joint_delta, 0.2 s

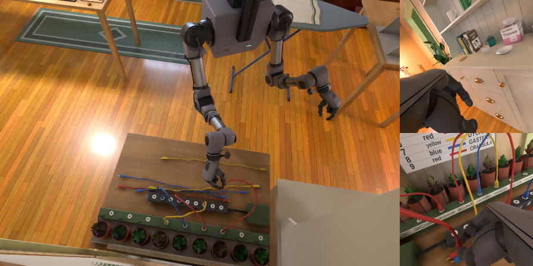R joints 25 -2 92 -14 -74 84, 653 -283 114, 55 42 -73, 39 -89 -22, 0, tips 16 35 124, 21 55 126, 5 45 63, -12 42 56, -28 40 51. L joints 12 6 128 -12 -92 28, 496 340 178, 27 0 -96, -84 -50 -23, 11, tips 15 -28 124, 22 -65 126, 5 -43 74, -11 -40 66, -27 -38 59. Torso joints 458. Base. Camera 900 -507 1158, -45 18 -87, 32 95 3

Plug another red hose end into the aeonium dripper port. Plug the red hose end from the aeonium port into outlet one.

R547484364367540672501t505521491i498479490m500500500r500500500l500500500 L500501500500500500501t500500500i500500500m500500500r500500500l500500499 B500500500
